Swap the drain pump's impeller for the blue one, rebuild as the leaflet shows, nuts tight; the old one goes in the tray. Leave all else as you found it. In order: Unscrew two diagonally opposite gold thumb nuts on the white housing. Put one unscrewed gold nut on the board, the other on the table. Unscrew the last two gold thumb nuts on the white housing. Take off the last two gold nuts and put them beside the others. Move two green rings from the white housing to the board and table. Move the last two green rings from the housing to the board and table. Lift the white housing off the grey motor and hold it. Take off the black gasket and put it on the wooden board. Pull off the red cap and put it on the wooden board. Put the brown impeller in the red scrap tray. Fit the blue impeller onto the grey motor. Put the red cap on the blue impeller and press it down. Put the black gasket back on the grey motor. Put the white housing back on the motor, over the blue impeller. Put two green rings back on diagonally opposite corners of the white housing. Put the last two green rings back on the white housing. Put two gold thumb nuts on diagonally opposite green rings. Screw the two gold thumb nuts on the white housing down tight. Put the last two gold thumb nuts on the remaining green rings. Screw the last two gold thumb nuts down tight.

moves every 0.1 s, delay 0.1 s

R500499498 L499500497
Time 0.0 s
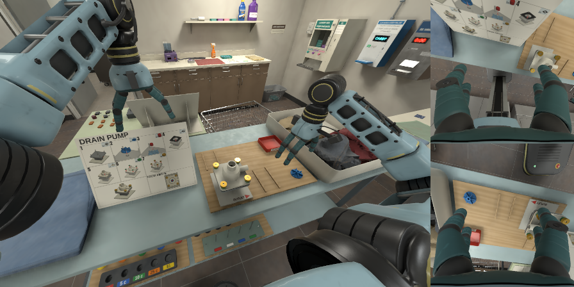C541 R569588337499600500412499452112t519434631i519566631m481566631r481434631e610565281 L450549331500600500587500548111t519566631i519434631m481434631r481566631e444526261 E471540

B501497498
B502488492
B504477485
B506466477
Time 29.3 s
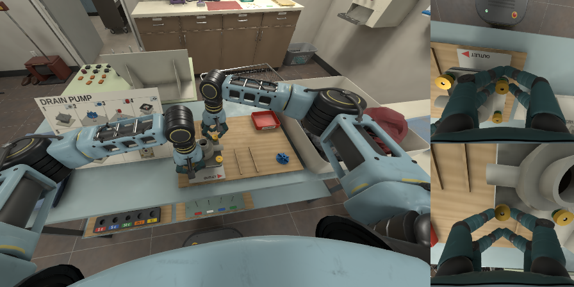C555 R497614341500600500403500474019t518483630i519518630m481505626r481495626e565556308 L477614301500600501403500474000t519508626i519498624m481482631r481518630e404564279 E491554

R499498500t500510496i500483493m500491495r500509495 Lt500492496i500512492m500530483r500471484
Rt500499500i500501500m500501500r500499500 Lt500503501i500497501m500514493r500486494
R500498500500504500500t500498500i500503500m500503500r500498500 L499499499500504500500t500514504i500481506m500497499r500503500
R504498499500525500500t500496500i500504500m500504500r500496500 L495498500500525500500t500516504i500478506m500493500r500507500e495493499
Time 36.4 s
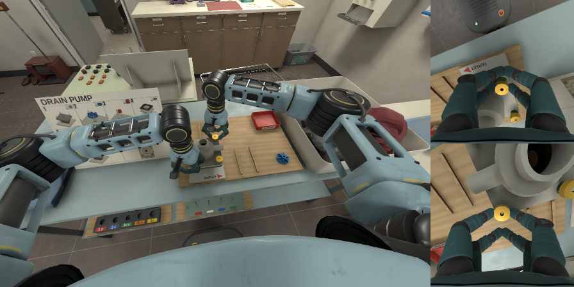C555 R498614341500600500400499508020t519482630i519518631m481505627r481495627e567556307 L475614301500600500400500508000t519508626i519498624m481482631r481517631e403563279 E491554

R495499499500473500500 L504499502501473499500
L501499502
L500499502500497500500
hold
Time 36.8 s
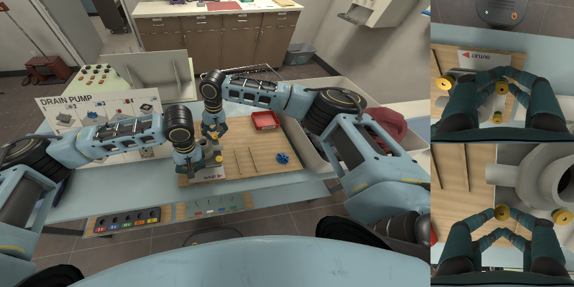C555 R496614341499600500403499474020t519482630i519518631m481505627r481495627e565555308 L476614301500600500403500475000t519508626i519498624m481482631r481517631e404565279 E491554

hold
R500498499t500521491i500469483m500481488r500520488 L499500502501500500500
R500497500t500508497i500487495m500492496r500508496 L499500503t500494498i500509495m500528486r500473486
Rt500499500i500501500m500501500r500499500 Lt500506503i500493503m500510496r500490496
R501497500500505500500t500497500i500503500m500503500r500497500 L498499503501504500500t500515505i500479507m500496500r500505500
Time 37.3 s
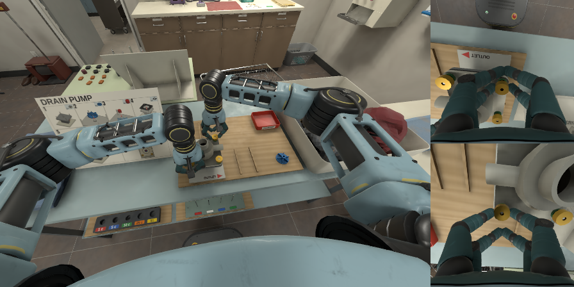C555 R496613341499600500403499474021t519481630i519518631m481505627r481494627e565555308 L476614302500600500403500474000t519509627i519498625m481482631r481518631e404565279 E491554

R504498500499525500500t500496500i500504500m500505500r500496500 L495499502501525500500t500516504i500478506m500493500r500507500e495493499
R508499499499549500500t500493500i500506500m500513502r500488502 L491500502501548500500t500511502m500493500r500507500e491491497
R510500497500566500500t500495501m500514503r500486503 L489500501500566500500e490491496
R511499494500573499500t500499501i500503500m500512503r500487503 L489499501500573500500m500498500r500502500e491491496
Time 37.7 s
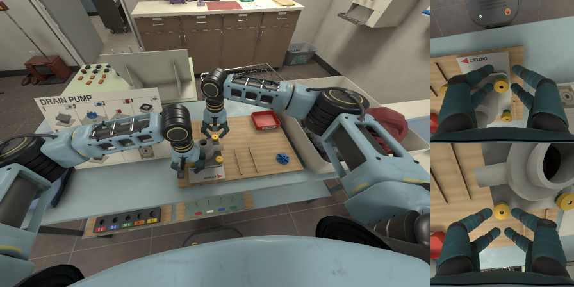C555 R498613341499600500400499509032t519475630i519524631m481514628r481487628e566555307 L474614302500600501400500508031t519524631i519477631m481475631r481525631e403563278 E491554

R510499492500575499500m500508502 L490499503500575500500m500501500e493491497
R509499491500575500500t500501500r500495501 L492499506500575501500m500501500r500499500
R507500490500575500500m500503501 L493500508500575501500
R505500489500571500500 L495500509501571501500
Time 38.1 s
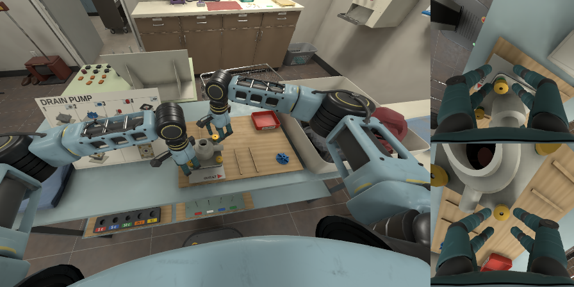C555 R501613339500600501444500583034t519475631i519525631m481523631r481477631e570557307 L471614305500600500444500583033t519525631i519475631m481475631r481525631e400560277 E491554

R502500492500550500500 L497499506501550500500
R501500495500526500500 L499499503
Re499496501 L500499500500508500500
hold
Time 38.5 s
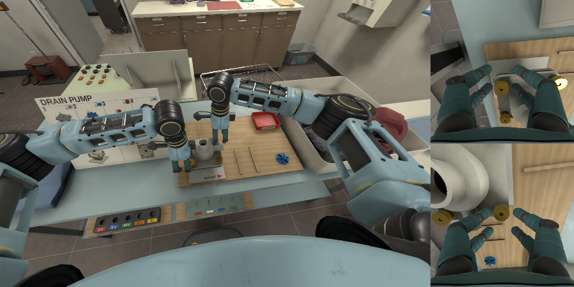C555 R502613336500600500496500600034t519475631i519525631m481524631r481476631e572559306 L470614307500600500495500600033t519525631i519475631m481475631r481525631e400559277 E491554

hold
hold
R501499499t500506500i500494500m500494500r500505500 Lt500494500i500505500m500505500r500495500
R502500498t500512500i500488500m500488500r500511500 L501499498t500488500i500512500m500511500r500488500
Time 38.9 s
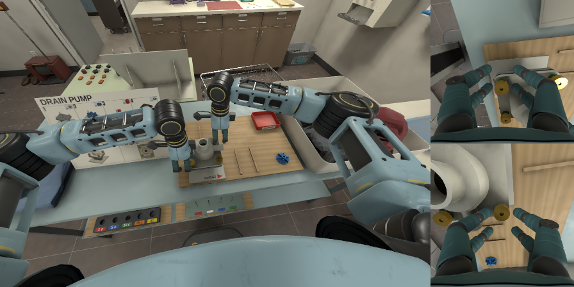C555 R502613336500600500496500600034t519475631i519525631m481524631r481476631e572557306 L470614307500600500496500600033t519525631i519475631m481475631r481525631e400559277 E491554

Rt500512500i500488500m500488500r500511500 Lt500488500m500511500
Rt500502499i500497499m500497499r500502499 Lt500498500i500505500m500506500r500495500
R501500499t500510495i500483492m500487493r500512494 Lt500498498i500506497m500509496r500491496
R501500500500496500500t500519490i500469483m500475485r500524486 L500500499500496500500t500490494i500517490m500522489r500478489
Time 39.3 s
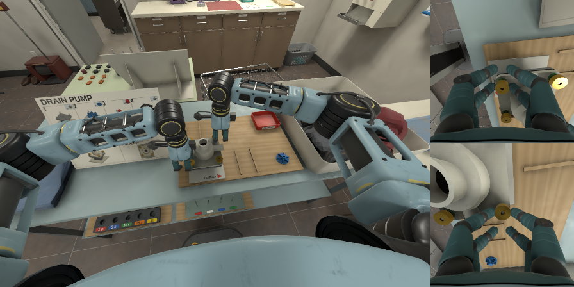C555 R502613336500600500496500600023t519481632i519520632m481514631r481485630e573557306 L470614307500600500496500600013t519515631i519485631m481481632r481519632e400559278 E491554

R500500503500475500500t500524487i500463477m500470480r500530481 L501500495500476500500t500481489i500528482m500534480r500466480
R499499506500451500500t500523488i500464479m500479486r500521486 L503499491500452500500t500483490i500526483m500536479r500465479e501503500
R496499508500434500500t500525488i500462478m500478486r500523486 L505499489500434500500t500488493i500518488m500535479e503503501
R494499508500427500500 L507499489500427500500i500517489
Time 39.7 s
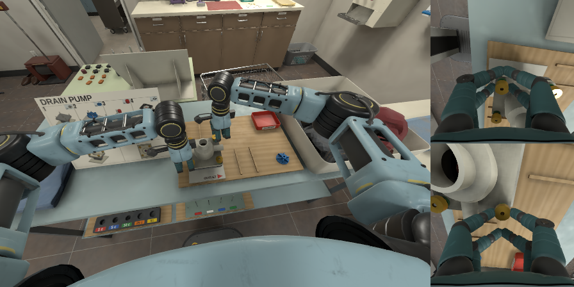C555 R502613337500600500462500592019t519483630i519518631m481504625r481494626e572557306 L471614305500600500462500593000t519507626i519497624m481482631r481517631e400559277 E491554

R492499507500426500500 L509499491500425500500
R490499505500425500500 L511499493500425500500
R489499502500425500500e487496503 L512499496500425499500
R489499500500429500500e490494502 L512499498500429499500
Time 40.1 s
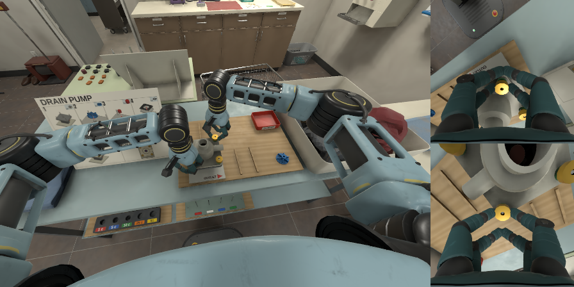C555 R499613340500600500404500530019t519483630i519518631m481504626r481494626e568557307 L474614302500600500404500529000t519507626i519497624m481482630r481517630e401562278 E491554

R493499499500450500500e494496501 L509499499500449499500
R496499498500473500500 L505499500500473500500
hold
hold
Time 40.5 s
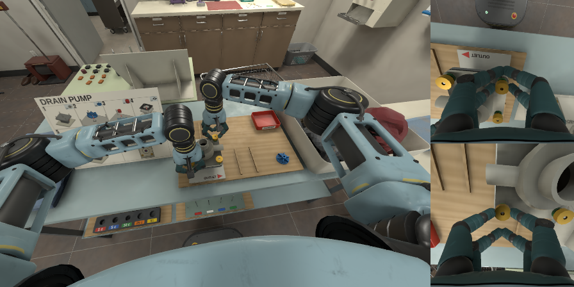C555 R497613340500600500403500475019t519483630i519518631m481504626r481494626e566555307 L477614301500600500403500474000t519507626i519497624m481482630r481517630e404564279 E491554

hold
R501499499501501500500t499522490i500465480m500480487r500521487 L500499500
Rt500510496i500483493m500490495r500510495 L500499500501501500500t500492496i500513493m500530484r500470484
Rt500499500i500501500m500501500r500499500 Lt500504501i500497501m500514494r500486494
R501499499500504500500t500497500i500503500m500503500r500498500 L499499500501505500500t500515505i500482506m500498500r500503500
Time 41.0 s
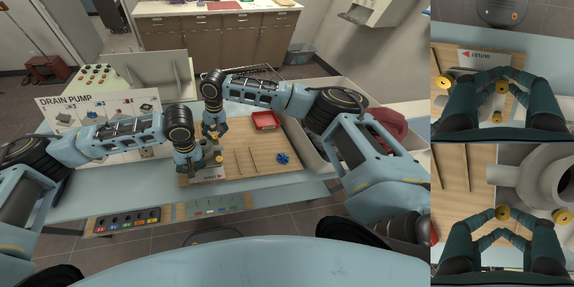C555 R497613341499600500403500475020t519483630i519519631m481505626r481494626e566555308 L477614301500600500403500474000t519507626i519497624m481482630r481517631e404564279 E491554

R504499499500525500500t500496500i500504500m500504500r500496500 L495499500500526500500t500517505i500478507m500493501r500507501
R508499499500549501500t500493500i500505500m500512502r500489502 L491499500500549500500i500482505m500493500r500508500e492491497
R511500497500566501500t500494501i500505500m500514503r500487503 L489499501500567500500m500494500e490489496
R511500496500573500500t500498501i500502500m500513503r500488503 L489500502500573500500m500498500r500503500e492489497
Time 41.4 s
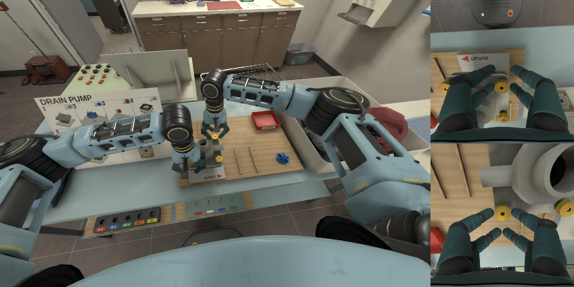C555 R498613340499600501400499499029t519478630i519523631m481510627r481489627e567555307 L475614302500600500400500499028t519523631i519479631m481477631r481523631e403563278 E491554

R510500493500574500500t500500501m500509503r500491503 L490500505500575500500
R509499492500575500500 L490500507500575501500r500499500
R507499490500575501500m500503501e508503498 L493500509501575501500
R505499489500571501500r500498500e507502498 L495499510501571501500
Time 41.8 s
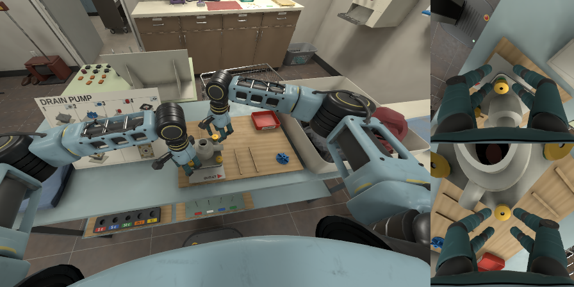C555 R501613339500600501435499576034t519475631i519526631m481523631r481477631e571557306 L471614304501600500435501576033t519525631i519475631m481474631r481526631e400560277 E491554

R503500491500550501500m500502500 L498499507500550500500
R502500494500526500500r500499500 L499499503500526500500
hold
R500499499
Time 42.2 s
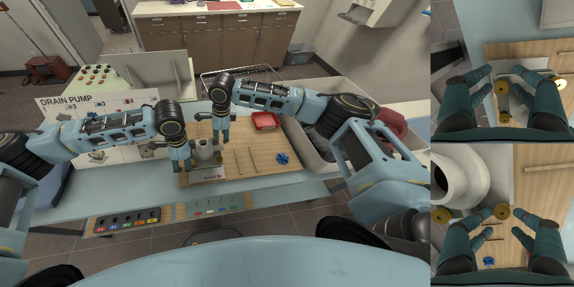C555 R502613336500600501495499600034t519475631i519525631m481525631r481475631e573558306 L470614307500600500495500600033t519525631i519475631m481475631r481525631e400558277 E491554

hold
Rt500506500i500494500m500495500r500506500 Lt500494500i500506500m500506500r500494500
R499500499499500500500t500512500i500488500m500489500r500512500 L501499498t500487500i500512500m500512500r500488500
Rt500512500i500488500m500489500r500512500 Lt500487500i500512500m500512500r500488500
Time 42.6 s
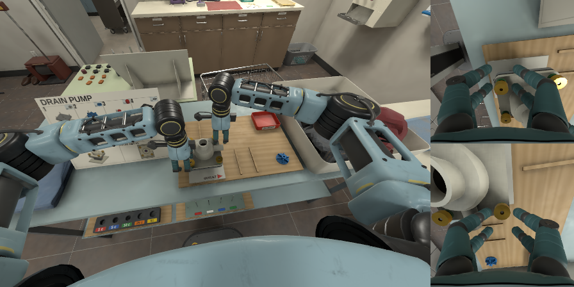C555 R502613336500600501496499600032t519476631i519524631m481525631r481476631e573558306 L470614307500600500496500600031t519524631i519476631m481476631r481524631e400558277 E491554

Rt500501499i500495500m500494500r500505500 L501499498t500498499i500502499m500503499r500498499
Rt500510495i500485493m500489495r500511494 Lt500495496i500510495m500514494r500487494
Rt500519490i500471484m500477487r500523486 Lt500488492i500522487m500527486r500473486
R499500500500496500500t500526486i500463477m500470480r500530479 L501499498500496500500t500480489i500531481m500536479r500465479
